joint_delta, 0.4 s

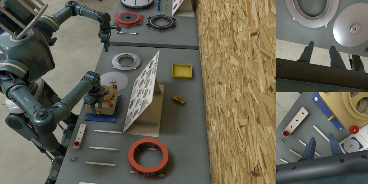R joints 85 46 -86 112 -93 93 97, 416 -169 964, 0 0 -100, 51 86 -1, 35. L joints 69 79 -65 118 89 -96 38, 372 361 982, 0 0 -100, 0 -100 0, 43. Torso joints 405. Base. Camera 743 -1135 2019, -8 72 -68, 99 10 -1

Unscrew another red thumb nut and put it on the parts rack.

R515452494456506497670500 L501500501500501498500500 T499 B500500500
